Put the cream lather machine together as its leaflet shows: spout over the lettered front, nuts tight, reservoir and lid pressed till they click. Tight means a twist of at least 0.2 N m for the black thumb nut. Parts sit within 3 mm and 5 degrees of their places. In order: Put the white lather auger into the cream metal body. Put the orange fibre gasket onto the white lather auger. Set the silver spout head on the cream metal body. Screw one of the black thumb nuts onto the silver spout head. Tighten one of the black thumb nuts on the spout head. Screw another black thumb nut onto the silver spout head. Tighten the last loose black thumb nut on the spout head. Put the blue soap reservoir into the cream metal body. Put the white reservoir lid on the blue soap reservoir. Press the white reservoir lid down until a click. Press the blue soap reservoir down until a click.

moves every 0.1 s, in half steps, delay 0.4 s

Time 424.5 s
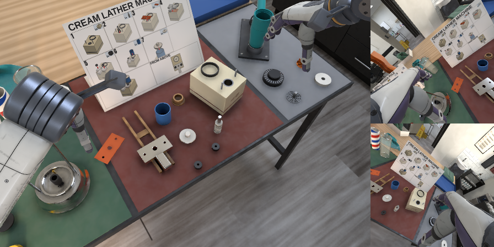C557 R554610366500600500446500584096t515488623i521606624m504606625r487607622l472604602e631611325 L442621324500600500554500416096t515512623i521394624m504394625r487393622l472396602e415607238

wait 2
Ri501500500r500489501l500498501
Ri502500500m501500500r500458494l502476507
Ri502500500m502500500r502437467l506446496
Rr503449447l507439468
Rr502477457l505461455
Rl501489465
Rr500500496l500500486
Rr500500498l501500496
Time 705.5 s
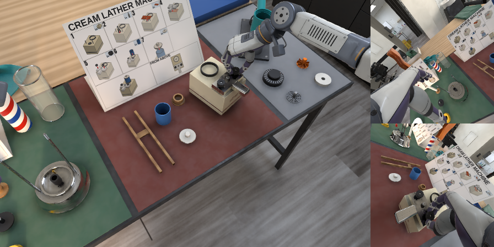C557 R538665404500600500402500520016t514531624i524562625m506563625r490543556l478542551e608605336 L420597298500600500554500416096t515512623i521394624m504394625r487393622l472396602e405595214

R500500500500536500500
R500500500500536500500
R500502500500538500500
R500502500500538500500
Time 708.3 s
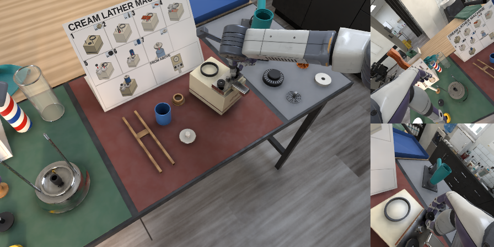C557 R538665404500600500552500585016t514531624i524561625m506562625r490543556l478542551e591592339 L420596298500600500554500416096t515512623i521394624m504394625r487393622l472396602e405595214

R497502501498536499500e459506498
R499502502500536500500
R499500502499538502500
R498500504499538502500
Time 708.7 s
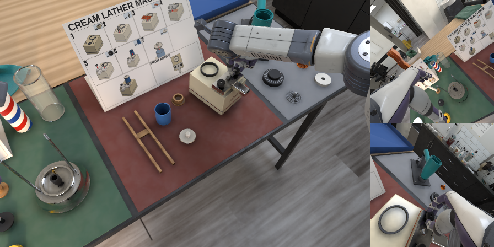C557 R538665404500600500576500565016t514531624i524561625m506562625r490543556l478542551e583595340 L420596298500600500554500416096t515512623i521394624m504394625r487393622l472396602e405595214

R498502504500538500500
R498502504500534500500
R499502502499530502500
R499502502499520502500
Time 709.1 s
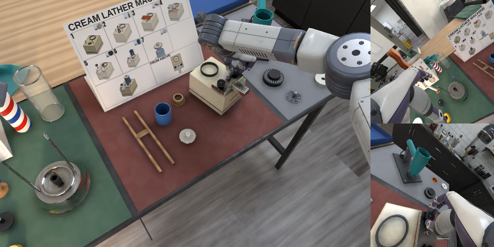C557 R538665404500600500591500542016t515531624i524562625m506562625r490543556l478542551e575597340 L420596298500600500554500416096t515512623i521394624m504394625r487393622l472396602e405595214

R499502502500510500500
hold
hold
Rt503511497i498494498m500496498
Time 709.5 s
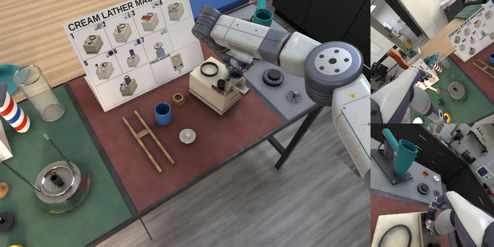C557 R538665404500600500598500520016t515531624i524562625m506563625r490543556l478542551e567601339 L420596297500600500554500416096t515512623i521394624m504394625r487393622l472396602e405595214

Rt501504499i499498499m500499499
R501500503t500499500i500501500m500501500
Rt500497500i500503500m500503500
hold
R499500502i500502500
hold
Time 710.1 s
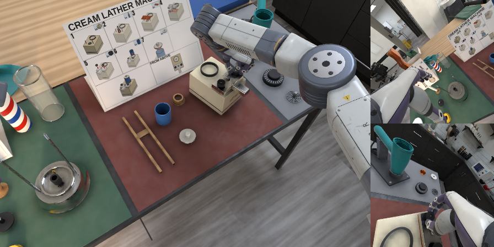C557 R538665404500600501599500513017t515531624i524562625m506563625r490543556l478542551e565602338 L420596298500600500554500416096t515512623i521394624m504394625r487393622l472396602e405595214

Rm500501500r500499501l500500501
R500500500500498500500t500499500i500501500r500498504
R500498500500488500500r500499503l501498505
R500494500500478500500t501498501r500498506l500499503
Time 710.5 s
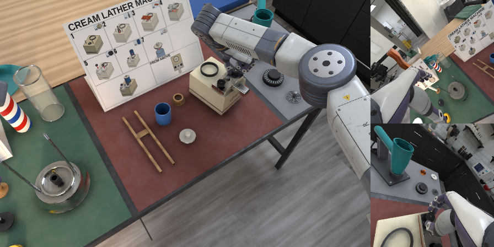C557 R538665405500600500599500513022t514528624i524565625m506566625r490543556l478542551e565602338 L420596298500600500554500416096t515512623i521394624m504394625r487393622l472396602e405595214

R501492498498470499500i500501501m500501501r500500504l501497504e537474502
R501490498500466500500r500500504l501498503
R501492498500464500500r500500502l501499503
R500498500499464502500r500500502
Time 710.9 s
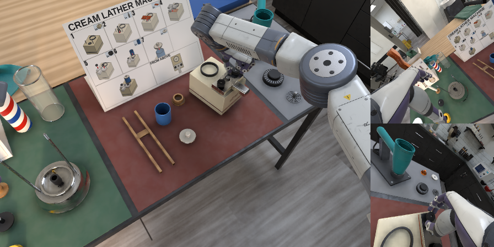C557 R538665405500600500599500515023t514528624i524566625m506567625r490542558l478541552e566601339 L420596298500600500554500416096t515512623i521394624m504394625r487393622l472396602e405595214

R500500500499464502500r500500502
R500500500500464500500r500500502l500500501
R501500498500464500500r500499501e536484499
R501500498500462500500
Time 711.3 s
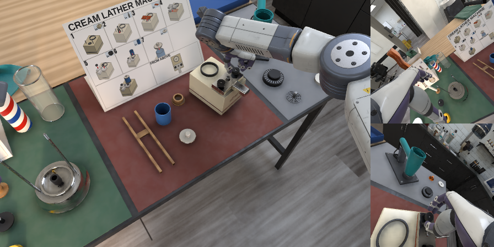C557 R538663404500600500593500537026t515526625i524567626m506568626r490541563l479538557e574596339 L420596298500600500554500416096t515512623i521394624m504394625r487393622l472396602e405595214

R500498500500462500500l500501501
R502502501500464500500
R502500501500464500500
R502500501500464500500
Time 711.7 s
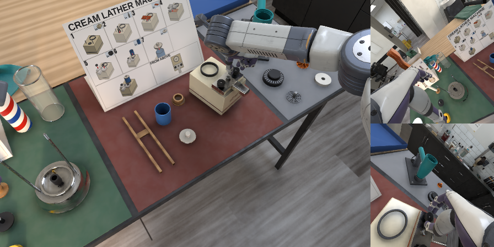C557 R538663404500600500577500564026t515526625i524567626m506568626r490541566l479538559e583593340 L420596298500600500554500416096t515512623i521394624m504394625r487393622l472396602e405595214

R500500500499464502500
R500500500499464502500e535494492
R500500500500464500500
R500498500502464501500
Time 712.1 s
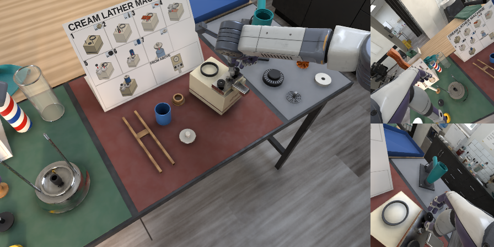C557 R538663404500600500559500581026t515526625i524567626m506568626r490540566l479539560e591592339 L420596298500600500554500416096t515512623i521394624m504394625r487393622l472396602e405595214

R500498500502464501500
R503500499500464500500
R500500500500462500500
R500500500499462502500e528500493
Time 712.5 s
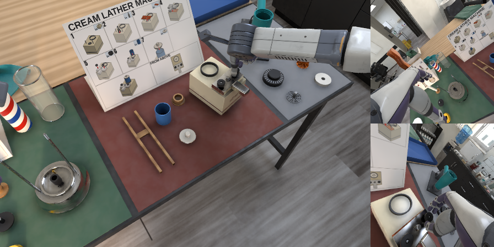C557 R538663404500600500535500594026t515526625i524567626m506568626r490540566l479539560e598591338 L420597298500600500554500416096t515512623i521394624m504394625r487393622l472396602e406596214

R500500500499464502500
R502500501500464500500
R502500501500464500500
R502500501500464500500
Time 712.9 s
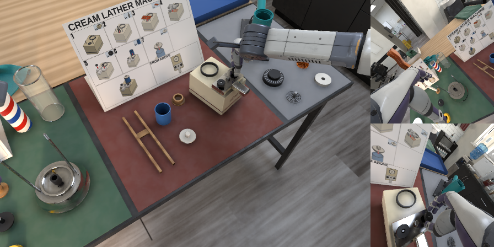C557 R538663404501600500508500600026t515526625i524567626m506568626r490540566l479539560e605592336 L420596298500600500554500416096t515512623i521394624m504394625r487393622l472396602e406595214

R500500500500464500500
R499500497499464502500
R501502498499462502500e513504495
R502500501500462500500
